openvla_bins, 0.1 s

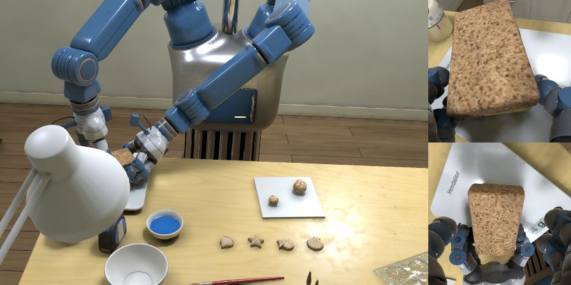R -270 17 1092, 6 79 61, -51 -50 70, 83, tips 0 -54 116, 15 52 117, -15 52 117. L -214 56 1157, -75 66 -6, -42 -40 82, 61, tips 0 38 116, 15 -56 118, -16 -36 118. Camera 754, 5 -83 -56

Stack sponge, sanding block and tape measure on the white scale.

128 126 126 128 128 128 186 128 128 128 128 128 128 128 128 128 128 128 128 128 128 128 130 128 128 128 128 128 128 128 128 128
